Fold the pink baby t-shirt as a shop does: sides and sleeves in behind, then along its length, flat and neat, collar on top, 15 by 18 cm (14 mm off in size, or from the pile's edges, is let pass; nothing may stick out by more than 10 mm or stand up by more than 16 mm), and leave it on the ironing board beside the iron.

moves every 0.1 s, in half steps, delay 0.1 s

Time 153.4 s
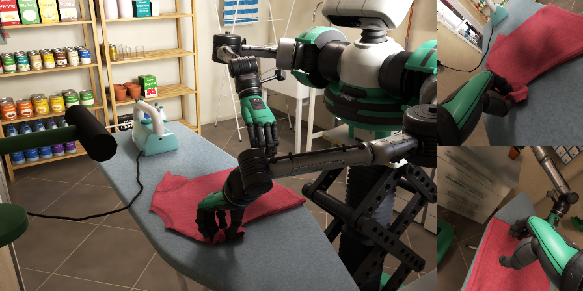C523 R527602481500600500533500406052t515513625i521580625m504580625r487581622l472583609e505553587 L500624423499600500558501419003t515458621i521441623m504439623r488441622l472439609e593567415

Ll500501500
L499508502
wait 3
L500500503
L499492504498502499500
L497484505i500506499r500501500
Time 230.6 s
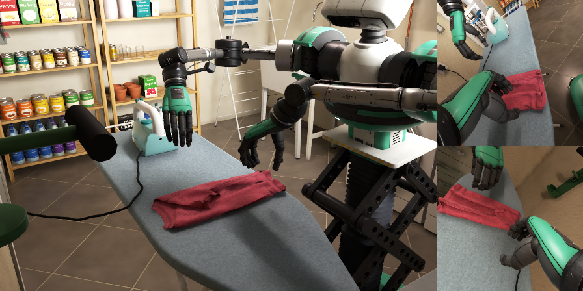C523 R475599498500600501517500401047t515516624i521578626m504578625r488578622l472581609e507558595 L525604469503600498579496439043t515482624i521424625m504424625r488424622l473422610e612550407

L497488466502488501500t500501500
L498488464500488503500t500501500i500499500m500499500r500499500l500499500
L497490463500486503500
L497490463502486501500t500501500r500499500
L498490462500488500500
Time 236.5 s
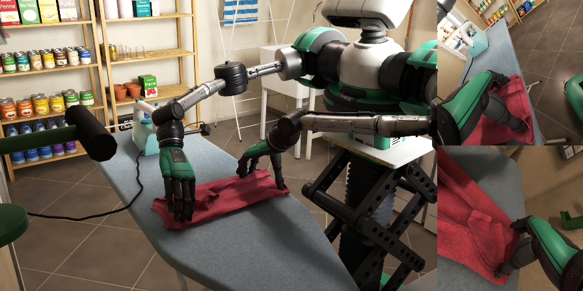C523 R473624451480597486548497413096t515488623i521603625m504603626r487605622l472603603e508571551 L526623484499600502564502423096t516513623i521397625m504394625r487397622l472399604e603560409

L502500501m500501500e500492500
L503500500t500501499
Lt501499500
Lt501497500m500501500
Lt501496501
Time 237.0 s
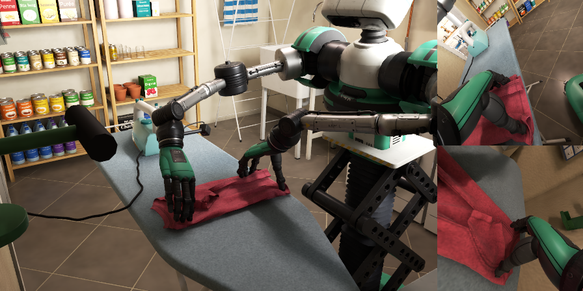C523 R473624451480597486548497413096t515489623i521605625m504604626r487605621l472603603e508571551 L527623485499600502565502424096t516514621i521397625m504394625r487394622l473400604e603559409

Lt501495501
Lt500495501
Lt499495501
R500500500 L500502500t498496501
R500502500 L500504500t502498501m499501501
R500504500 Lt498498501
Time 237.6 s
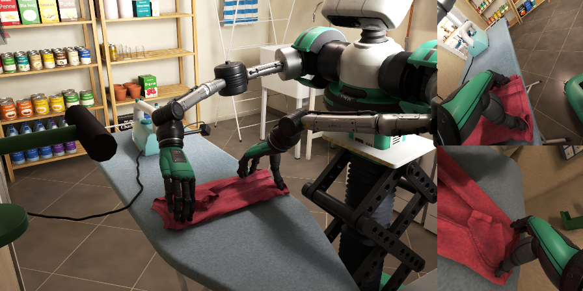C523 R473624451480597486548497413096t515489623i521605625m504604626r487605621l472603603e508571551 L527623484499600502565502424096t516509622i521397625m504395625r487394622l473400604e603559409

R500506500 Lt502498501m499502501
R500506500 Lt500498500i500498499
R500506500 L500504500t503498500m500502500
hold
Lt499498501i500496499
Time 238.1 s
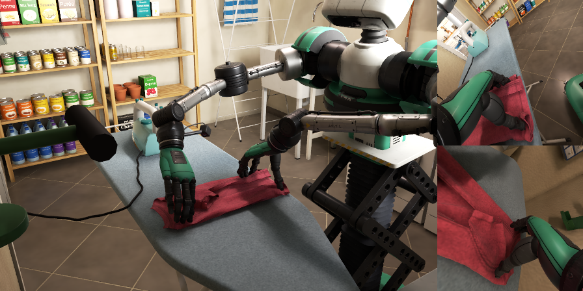C523 R473625451480597486548497413096t515489623i521605625m504604626r487605621l472603603e508571551 L527623485499600502564502424096t516509622i521398625m504395625r487394622l473399604e603559409

R497506500 L500504500t501498501
Rt501501500 Lt498498501i500495498
Lt502498501i500497499
R494506498t501502500 Lt500498501i500499500
R492506497t500500499i500499500 L498506499t501498500
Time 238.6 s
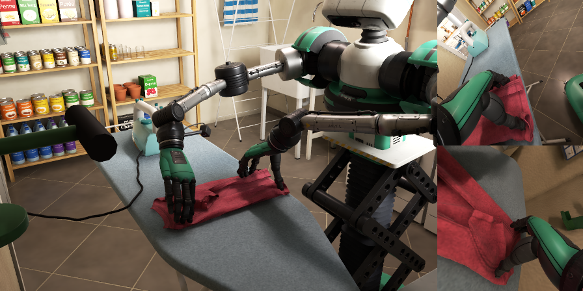C523 R473625451480597486548497413096t515489623i521605625m504604626r487605621l472603603e508571551 L527623485499600502565502424096t516509623i521395625m504395625r487394622l473399604e603559409

R492506497t499498499 Li500501500m501502500
R492504497t499497499 L500504500
R491504499t499497499 Lt499497501
R491506499t499498499 Lt502498501
R492506497 Lt498497501
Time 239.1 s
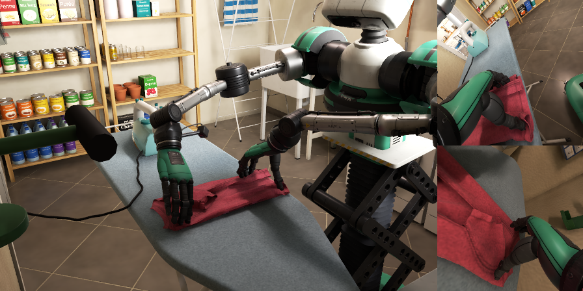C523 R472625450480597486549497413096t516486621i521605624m504604626r487605621l472603603e509571549 L527623485499600502565502424096t516509622i521396624m504395625r487394622l473399604e603559409

R492504497t498500500 Lt502498501
R491504499t498500500 Lt500498500
R491506499 Lt502498500
R492506497i499497501 L500506500t499498500
R492506497i499496501 Lt502498501m500501501
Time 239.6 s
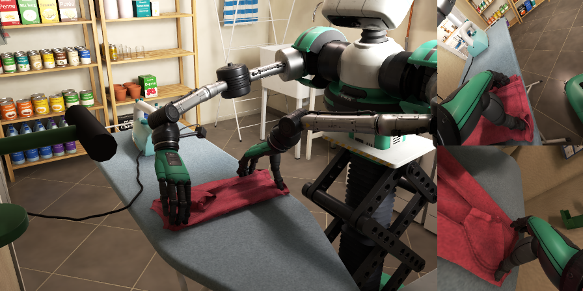C523 R471625450480597485549497413096t515485620i522605624m504604626r487605621l472603603e509571547 L527623485499600502565502424096t516509622i521396624m504395625r487394622l473399604e603559409

R491506499i499495501 L501504498t498497501
R491506499i498494501 Lt502498501l499498499
R490506497i498493502 Lt499498500
R490506497i499493502 Lt502498500
R491506499i499492502 Lt499498500
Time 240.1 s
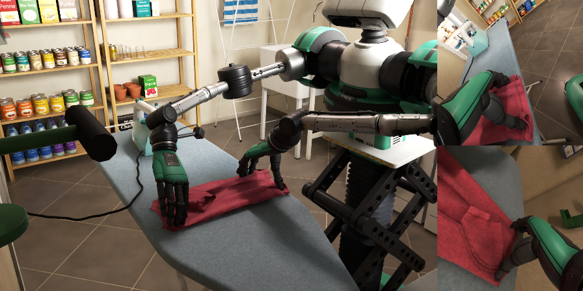C523 R469625449480597485549497413096t515484620i521601625m504604626r487605621l472603603e510571544 L527623485499600502565502424096t516508622i521396624m504395626r487394622l472398603e603559409

R491506499i499492502 Lt502498501
R490506497i499492502 Lt498498501
Ri499492502 Lt502498501
Rt499500500 Lt499498500
R493508503 Lt503499500m501502500
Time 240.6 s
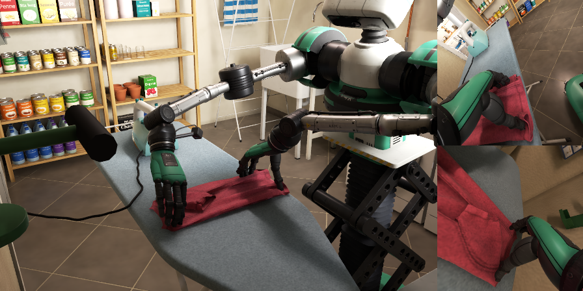C523 R469625448481597485549496413096t514485620i521597627m504604626r487605621l472603603e511571542 L527623485499600502565502424096t515508622i521396624m504395626r487394622l472398603e603559409

Lt499498500
Rt501502502i499495501 Lt502499501
Rt501503502 Lt498498501
Rt502504502i499496501 Lt502498501
Rt502504501i500496500 Lt500498500
Rt502504501i500497500 Lt503499500m500502500
Lt499498500
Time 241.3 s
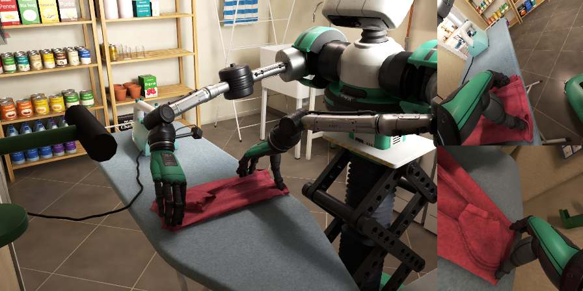C523 R468625448481597485549496413096t514486622i521598626m504604626r487605621l472603603e511571542 L527623485499600502565502424096t516508623i521396624m504395625r487394622l472398603e603559409

Lt502498501
Rt501500500 Lt498498501
Rt501498499i499495501 Lt502498501
Ri498494501 Lt499498500m501502501
Ri498493502 Lt503498500
Ri499493502 Lt499498500
Ri499492502 Lt502499501
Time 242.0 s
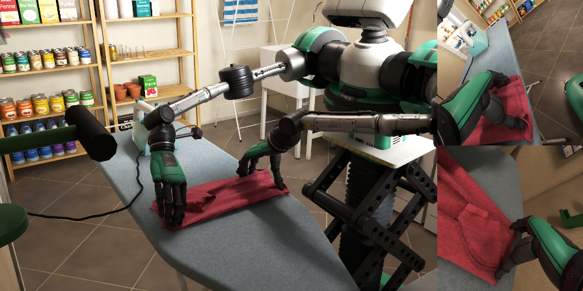C523 R469625448481597485549496413096t515486621i521598626m504604626r487605621l472603603e511571542 L527623485499600502565502424096t516508622i521396624m504395625r487394622l472398603e603559409

Ri499493501 Lt498498501m500503501
Lt502498501
Ri499495501 Lt500498500
R496502502 Lt503499500
R496496502 Lt499498500
R494490501t500501501 Lt502498501
R496488499t500503502i500498500 Lt498498501m500503500
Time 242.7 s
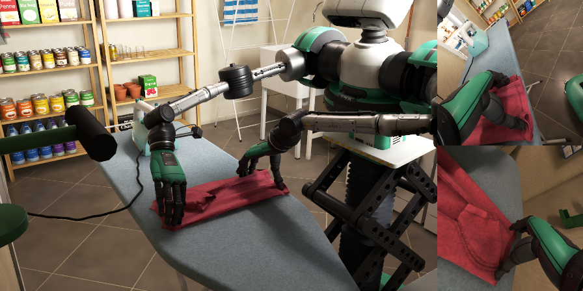C523 R468625448480597485549496413096t515485621i520596627m504604626r487605621l472603603e511571542 L527623485499600502564502424096t516509622i521396624m504395626r487394622l472398603e603559409

R498488499t500503502 Lt502498501
R500490500t500504502i501507499m500498500r500498500l500499501 Lt499498500m500502500
R498494499499502502500i501509498 Lt502498500
R497496498498502503500t500504501i501503499m500499500r500498500 Lt499498500
R494498498497504505500t500505500m500496499r500495500l500498501 Lt502498501
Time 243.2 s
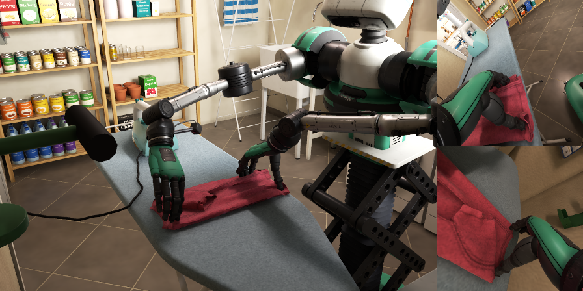C523 R468622448480597485548497412095t515491624i521599626m504603626r487604621l472602604e511570543 L527623485499600502564502424096t516509622i521396624m504395625r487394622l472398603e603559409

R492498497496506509500t500505500i500496500m500493500r500493500l500497502 Lt498498501
R492500497495506511500t500505500m500495500l500493503 Lt502498501
R493500495493506510500t500507500i500495499m500493500r500493500l500492504 Lt499498500
R492500497493506510500i500491500l500495502 Lt502498500
R493500495493506510500t499505500i500495500m500494500r500494500l500495502 Lt499498500
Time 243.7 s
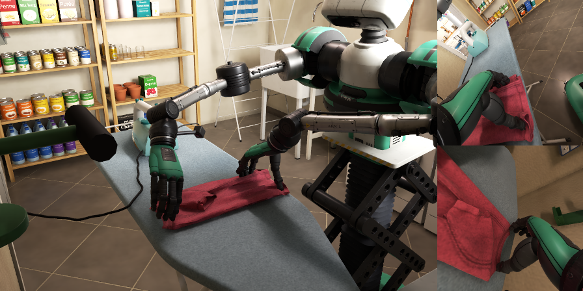C523 R465622447472594482544497410081t515499624i521595626m504596625r487596621l472593608e509570547 L527623485499600502564502424096t516509622i521396624m504395625r487394622l472398603e603559409

R495500497494504508500t500506500i500495500m500495500r500495500 Lt502498501
R497500498497502505500i500496500m500495500r500495500 Lt498498501
R498500499498502503500t500501500i500501500m500499500r500496500 Lt502498501
R498504499t500505500i500498500m500498500 Lt499498501
R500510500t500501500i500499500l500501500 Lt502498501
